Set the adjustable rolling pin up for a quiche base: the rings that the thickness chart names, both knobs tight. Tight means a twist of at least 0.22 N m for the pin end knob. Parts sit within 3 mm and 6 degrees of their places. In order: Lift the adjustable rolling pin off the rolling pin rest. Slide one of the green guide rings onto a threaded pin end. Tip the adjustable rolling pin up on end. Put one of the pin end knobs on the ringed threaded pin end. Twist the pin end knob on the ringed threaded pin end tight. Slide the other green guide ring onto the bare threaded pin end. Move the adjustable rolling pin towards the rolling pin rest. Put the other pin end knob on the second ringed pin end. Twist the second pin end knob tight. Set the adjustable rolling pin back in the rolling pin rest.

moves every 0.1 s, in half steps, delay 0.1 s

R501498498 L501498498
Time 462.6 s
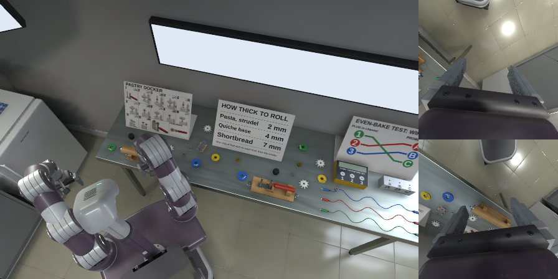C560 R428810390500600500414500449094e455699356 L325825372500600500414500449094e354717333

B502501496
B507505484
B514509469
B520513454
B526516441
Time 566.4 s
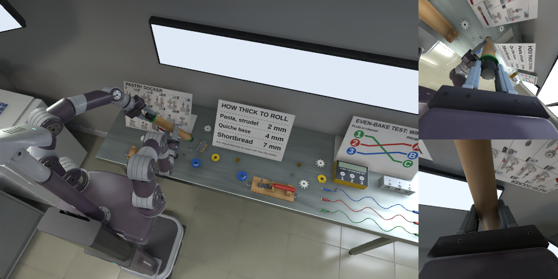C560 R447807452512478597414546521044e440752394 L426772443548587513580450534034e355700385

L499498497512522503511
L498498496467442492500
L497498498443400487500
L497498498439392485500
L498500496439392485500
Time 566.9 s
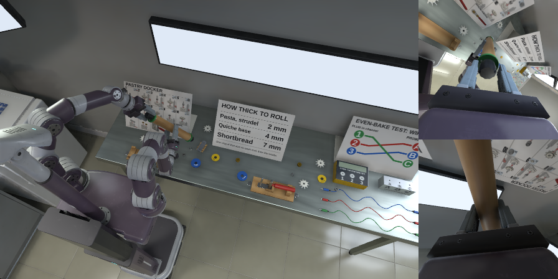C560 R447807452511478597414547521044e440752394 L426772442548587513580451534045e355700385

L499498497438392486500
L499498497438394486500
L498498499441392486500
L499500497441392486500
L499498497439392485500
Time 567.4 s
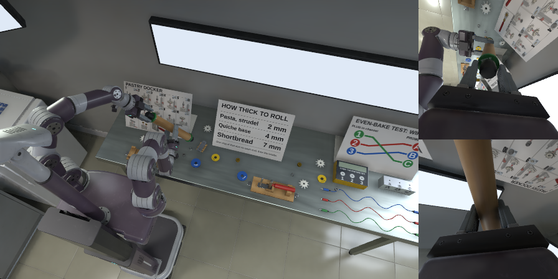C560 R447807452511478597414547521044e440752394 L426772443548587512503485599045e355699386

L499498497439392485500
L499498497438392486500
L499498497438394486500
L499496497441394486500
L498498496441392486500
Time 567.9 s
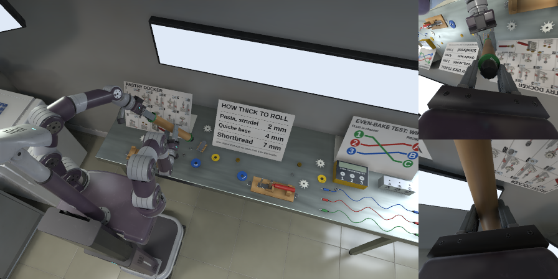C560 R447807452511478597414547521044e440752394 L426772443548587511422536552045e355698386

L498498496439392485500
L498498496439392485500
L498498499439392485500
L499500497441392486500
L498498499441392486500
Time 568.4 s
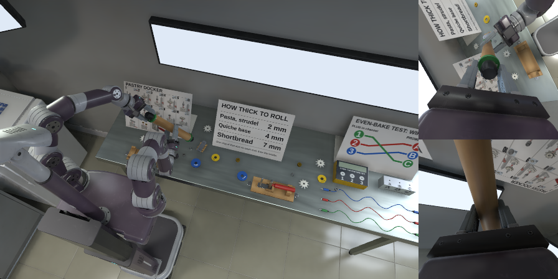C560 R447807452511478597414547521044e440752394 L426772442549586511430547446045e355698386

L499498497441392486500
L497498498439392485500
L497498498439392485500
L498498499441392486500
L499498497441394486500
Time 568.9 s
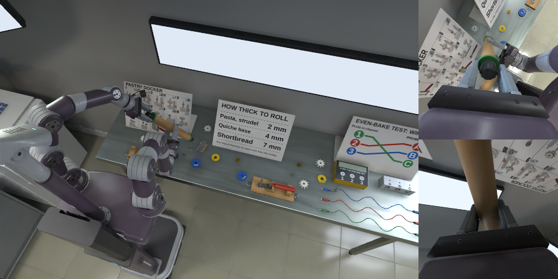C560 R447807452511478597414547521044e440752394 L426772443549586512507510401045e355697386

L499498497444400485500
L498498496464436490500
L498498496486474496500
hold
hold
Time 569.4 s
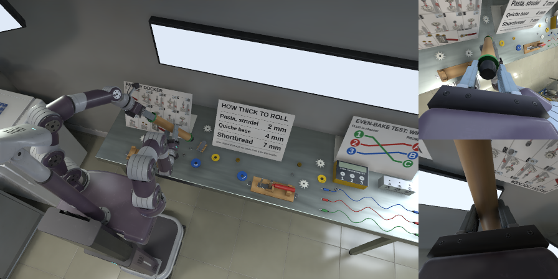C560 R447807452511478597414547521044e440752394 L426772443549586513572468439045e355697386

L499498497526544507460
L499498497548588513460
L499498497559608514466
R497496498500500500500 L498498499559608514500
L498496496560608513500
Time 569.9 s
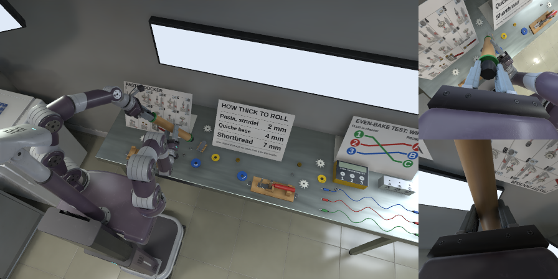C560 R447807452512478597414547521044e440752394 L426772443549586513535494407034e355697386

L498496496560608513500
L499498497560610513500
L499498497559610514500
L499498497559608514500
L499498497559608514500
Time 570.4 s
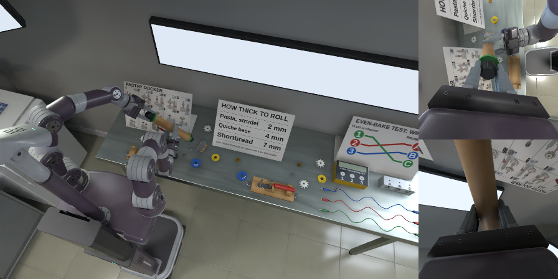C560 R447807452512479597414546521044e439751394 L426772443549586512443542430034e355698386

L499498497559608514500
L498498496559608514500
L498498496559608514500
L498498496559610514500
L500498496559610514500
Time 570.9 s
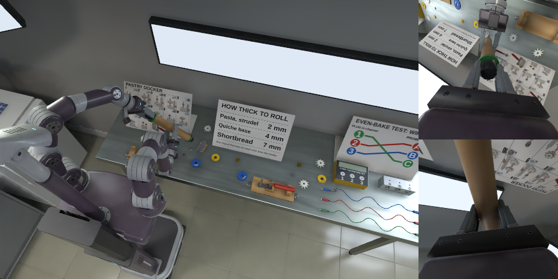C560 R447807452512479597414546521044e439751394 L426772443548587512415543532034e355698386

L500498496559608514500
L500498496560608513500
L499498497560610513500
L499498497559610514500
L500498496557608513500
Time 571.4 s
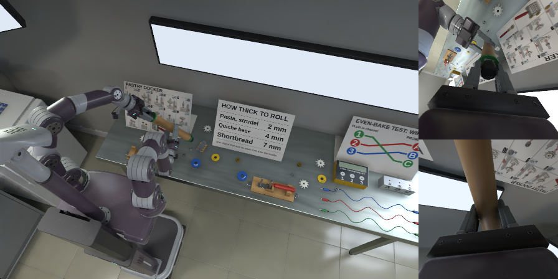C560 R447807452512479597414546521044e439752394 L426772443547587513483494598034e355699386

R498496499 L499498495557608513500
L499498495559610514500
R498496499502500497500 L498498496558610516500
L498498496558608516500
L498498496559608514500
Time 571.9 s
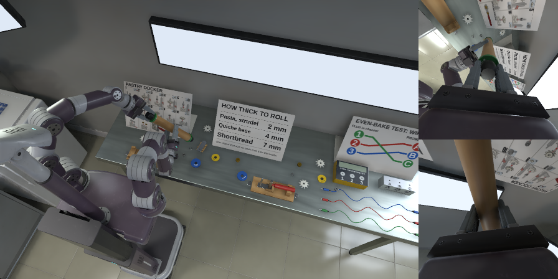C560 R447807452512478597414546521044e439752394 L426772443548587514564455562034e355700385

L498498496553594513515
L499498497514526504511
L499498497471450494500
L499498497446408489500
L498498499443398487500
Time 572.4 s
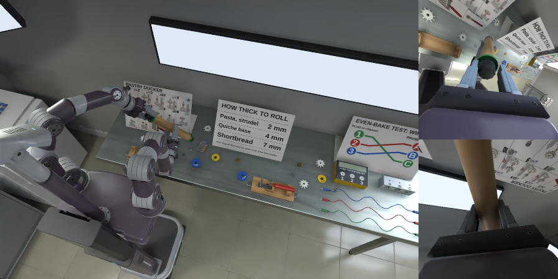C560 R447807452512478597414547521044e440752394 L426772443548587513586450510045e355701385

L497500498443398487500
L497498498443398487500
L498498496443400487500
L498498496445400486500
L499498497444400488500
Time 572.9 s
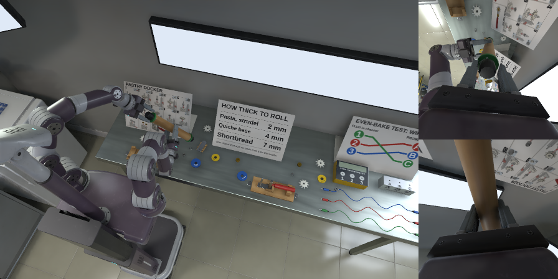C560 R447807452512478597414547521044e440752394 L426772443548587512530471591045e355700386

L499498497443400487500
L499498497443398487500
L499500497444398485500
L499498497445400486500
L498498496443400487500
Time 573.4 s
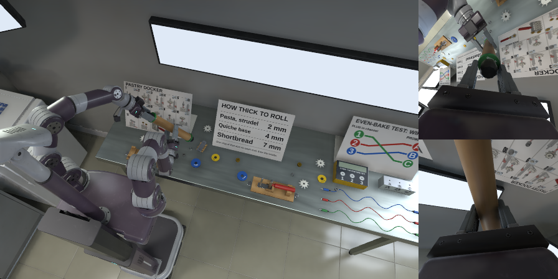C560 R447807452512478597414547521044e440752394 L426772443548587511451516586045e355699386

L499498497443400487500
L499500497443400487500
L499498497445400486500
L499498497445398486500
L499498497443398487500
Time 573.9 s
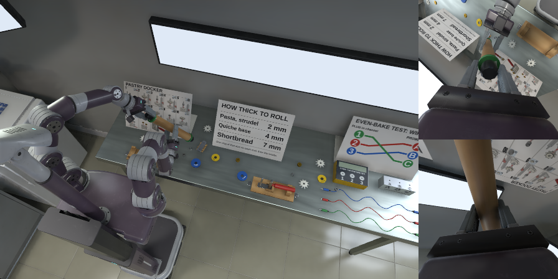C560 R447807452512478597414547521044e440752394 L426772443549587511414550489045e356698386

L497498498443400487500
L497498498445400486500
L498498499445400486500
L499496497444400485500
L498498496447406487500
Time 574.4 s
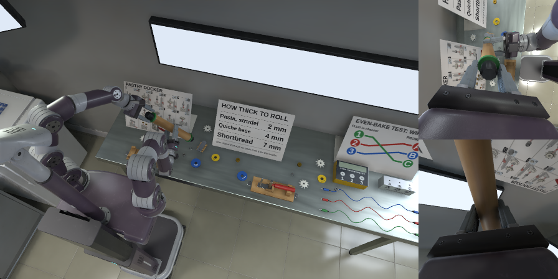C560 R447807452512478597414547521044e440752394 L426772443549586512462534414045e355697386

L499496497467438492500
L499498497488476497500
hold
hold
L498498496523540504460
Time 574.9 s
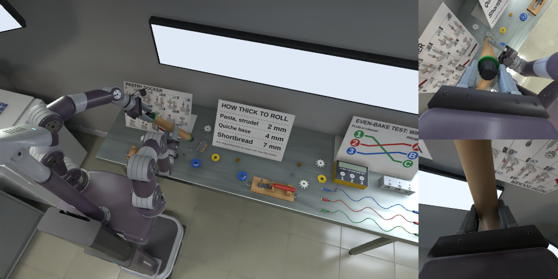C560 R447807452512478597414547521044e440752394 L426772443549586513516505401045e355697386

L498498496545580511460
L497498498555598514467
L498498499555600514500
L499498497556600512500
L499498497556600512500
